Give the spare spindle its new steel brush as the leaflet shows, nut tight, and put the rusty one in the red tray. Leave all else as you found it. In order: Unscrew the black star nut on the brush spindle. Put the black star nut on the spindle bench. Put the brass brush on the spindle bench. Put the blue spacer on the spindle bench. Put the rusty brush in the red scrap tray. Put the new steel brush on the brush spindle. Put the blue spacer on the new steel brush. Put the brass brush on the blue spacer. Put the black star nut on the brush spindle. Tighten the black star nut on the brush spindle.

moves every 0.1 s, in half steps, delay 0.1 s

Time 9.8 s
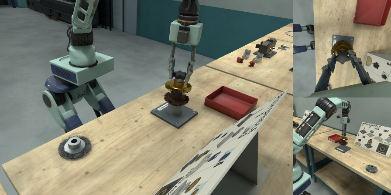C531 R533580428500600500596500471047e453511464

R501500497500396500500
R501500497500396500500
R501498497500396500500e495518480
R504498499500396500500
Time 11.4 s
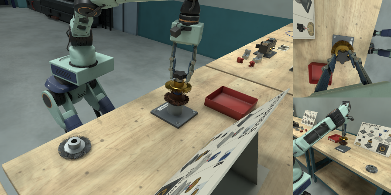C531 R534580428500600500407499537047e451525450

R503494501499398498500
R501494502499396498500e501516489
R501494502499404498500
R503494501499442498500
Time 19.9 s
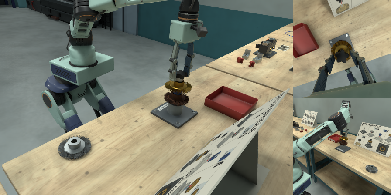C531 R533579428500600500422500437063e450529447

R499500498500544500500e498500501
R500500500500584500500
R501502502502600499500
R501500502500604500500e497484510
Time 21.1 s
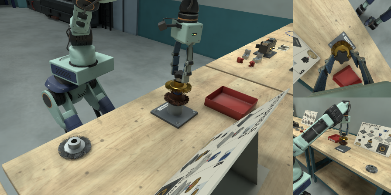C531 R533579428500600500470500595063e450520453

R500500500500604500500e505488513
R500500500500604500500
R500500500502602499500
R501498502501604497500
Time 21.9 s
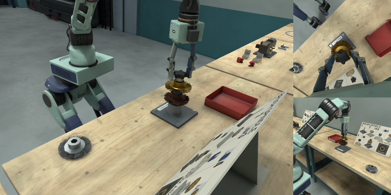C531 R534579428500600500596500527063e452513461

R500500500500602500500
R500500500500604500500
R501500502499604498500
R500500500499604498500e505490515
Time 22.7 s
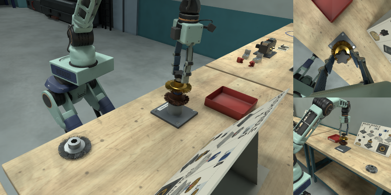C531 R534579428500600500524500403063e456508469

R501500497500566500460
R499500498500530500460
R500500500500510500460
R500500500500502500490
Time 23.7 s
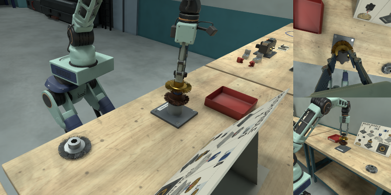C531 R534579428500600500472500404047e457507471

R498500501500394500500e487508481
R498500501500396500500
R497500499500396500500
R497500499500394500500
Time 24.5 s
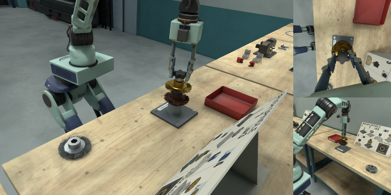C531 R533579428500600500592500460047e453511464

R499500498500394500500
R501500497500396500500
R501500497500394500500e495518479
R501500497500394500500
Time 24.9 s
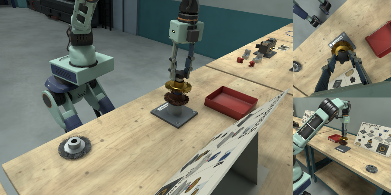C531 R533579428500600500587500549047e452514460

R501500497500396500500
R502500499500392500500e496518482
R502500499498392501500
R502498499498396501500
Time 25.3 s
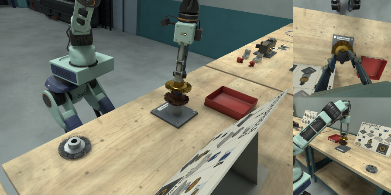C531 R533579427500600500534500594047e451518456

R502498499500394500500e499520484
R502498499499394498500
R503498501497394499500e499520484
R503498501498392501500
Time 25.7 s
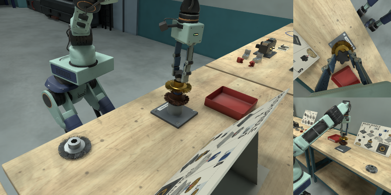C531 R533579427500600500448500585047e451521452

R503498501499394498500
R503496501499394498500
R501496502499394498500e499518485
R501496502499392498500
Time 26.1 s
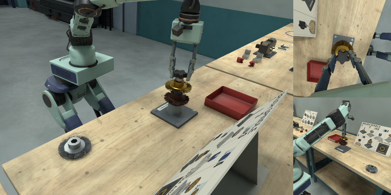C531 R534579428500600500402500521047e451525450

R501496502500394500500
R501496502500404500500e501516491
R501496502499440498500
R500496500499476498500
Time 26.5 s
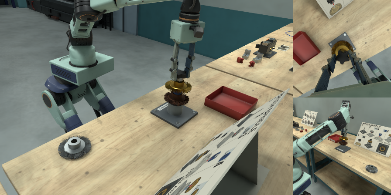C531 R534579428500600500416500445047e451529447

hold
hold
R500496500500502500516
hold
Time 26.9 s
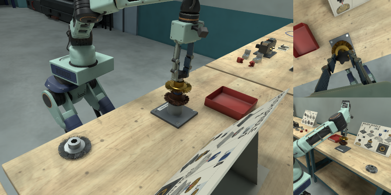C531 R534579428500600500422500437047e451530447

hold
R500502500
R500502500500506500500
R500502500500544500500
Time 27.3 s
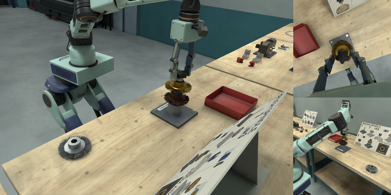C531 R534578428500600500422500437063e451530447

R500500500500584500500
R498500501500602500500e496486508
R500500500499606498500
R500500500501606497500
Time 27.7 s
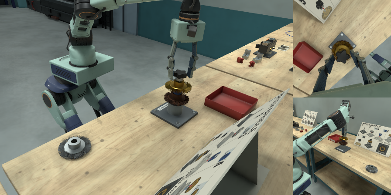C531 R534578428500600500401500485063e451527448

R500500500502606499500e500484513
R499500498500604500500
R499500498500604500500e502484512
R498500501500604500500
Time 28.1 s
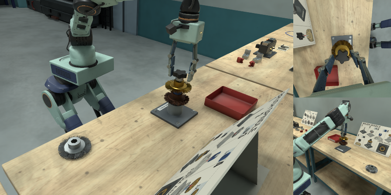C531 R534579428500600500421500562063e450523451

R500500500502606499500
R500500500502604499500e502486512
R500500500500604500500
R499500498500604500500
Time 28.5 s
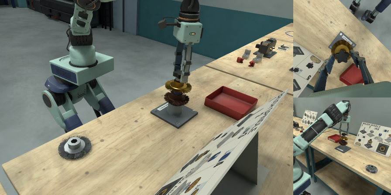C531 R534578428500600500490500600063e451519454

R500498500500604500500e503486514
R500500500500604500500
R500502500500604500500
R500500500499606498500
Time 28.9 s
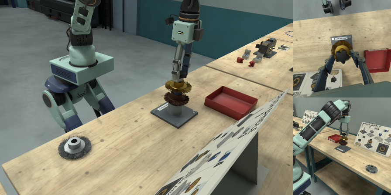C531 R534578428500600500557500582063e452516458

R500498500499606498500e501486515
R499500498502606499500
R499502498502606499500
R500500500500604500500
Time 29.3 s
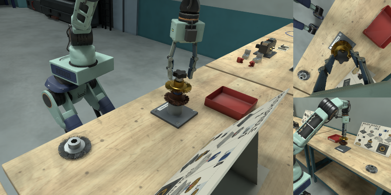C531 R534579427500600500600500505063e453513462

R498498501500604500500e506488517
R500500500500606500500
R499500498500606500500
R500500500500602500500e505492515
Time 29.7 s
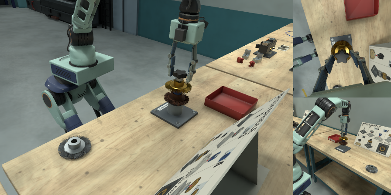C531 R533579427500600500573501431063e455510466

R500500500500604500500
R499500498500606500500
R500500500497600499460e505490515
R500500500498566501460
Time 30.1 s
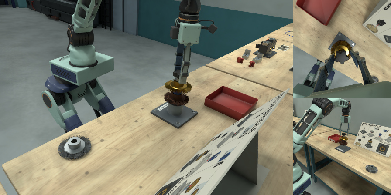C531 R533579427500600501501501400063e457508470

R500500500500528500460
R500500500500510500460
R500500500500502500490
R500500500500500500490
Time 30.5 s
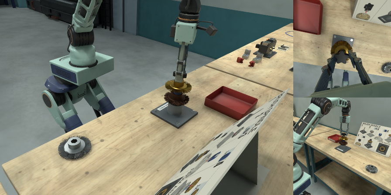C531 R534579427500600500470500405047e457507471

R500500500500500500490
hold
hold
R500500500500454500500
R500500500500408500500
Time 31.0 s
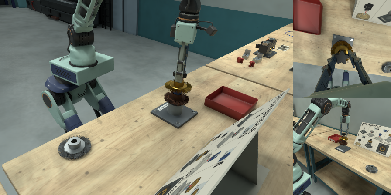C531 R534579427500600500475500403047e457507471

R500500500500396500500
R500500500500396500500e490512478
R500500500500396500500
R500500500500396500500
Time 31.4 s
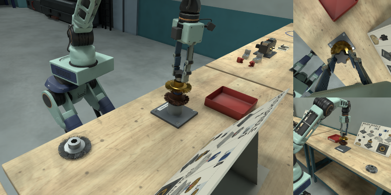C531 R534579428500600500552500415047e456509468

R501500502500396500500
R501500502500396500500e493512479
R501500502500396500500
R501500502500396500500
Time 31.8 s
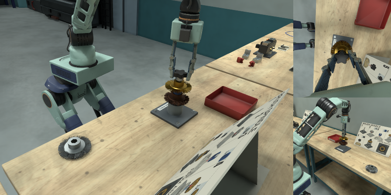C531 R534578428500600500598500479047e454511464

R501500502498394501500e493516481
R501500502498392501500
R500500500500392500500
R500500500500394500500
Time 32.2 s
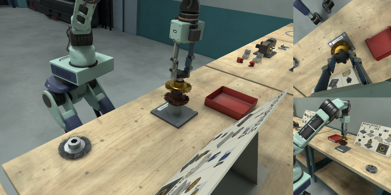C531 R534578428500600500583500556047e452514460

R500500500498394501500e495516480
R500500500498394501500
R500498500498394501500
R500498500498392501500e496518482
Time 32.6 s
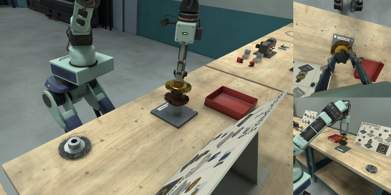C531 R533578428500600500517500599047e451517456

R500498500498392501500
R500498500498394501500
R500498500497396499500e497516486
R500498500497394499500
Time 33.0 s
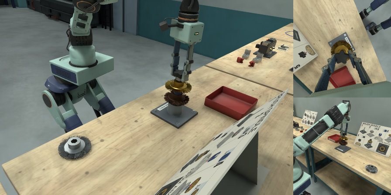C531 R533578428500600501440499580047e450521452

R500496500497392499500
R500496500499394498500e499518485
R500496500499394498500
R500496500499394498500
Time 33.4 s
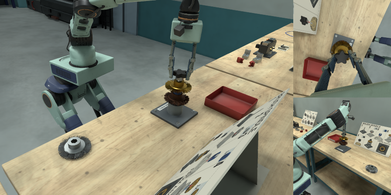C531 R533578428499600500401499510047e450526449

R500496500499394498500e500518487
R500496500499402498500
R500496500499438498500
hold
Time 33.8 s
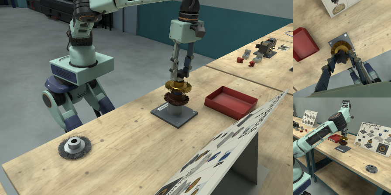C531 R533578427500600500420500440047e451529447

hold
hold
R500496500500500500516
hold
hold
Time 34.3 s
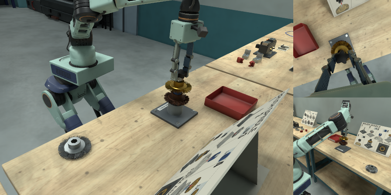C531 R533578427499600500422500437048e451530447

hold
R500502500
hold
R500500500500524500500
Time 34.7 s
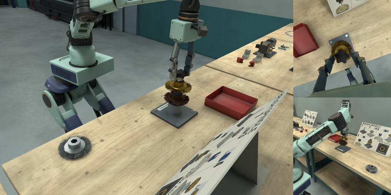C531 R533578428500600500422500437063e451529447

R500500500499566498500e496492501
R500500500499596498500
R500500500502604499500
R501500502502606499500e499484511
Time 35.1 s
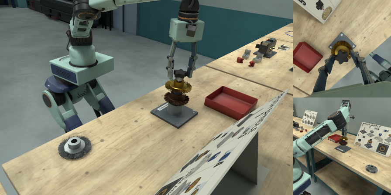C531 R533578427500600500401500486063e450528448

R501500502500602500500
R500500500500604500500
R500500500500604500500e499484511
R500500500502602499500
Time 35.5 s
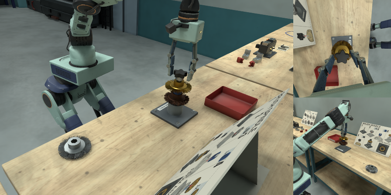C531 R533578428500600500421500562063e450523451

R500502500502602499500
R501500502500604500500e501484515
R501500502500604500500
R500500500500606500500
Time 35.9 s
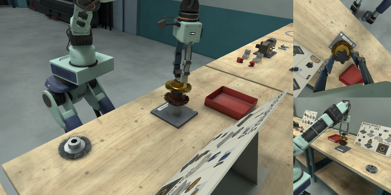C531 R533578428500600500488500599063e450520454

R500500500500604500500e503484516
R501500502500606500500
R500500500500606500500
R500498500499604498500e501486516
